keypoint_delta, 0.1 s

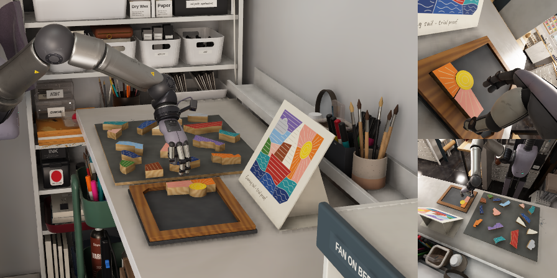R -72 600 1567, 0 100 0, 35 0 -94, 59, tips 12 3 105, 20 75 106, 5 75 106, -8 34 55. Base. Camera 675, 0 32 95, 100 0 0

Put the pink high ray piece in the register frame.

R497493526470500487530500513t500500500i500500500m500500500r500500500 B500500500
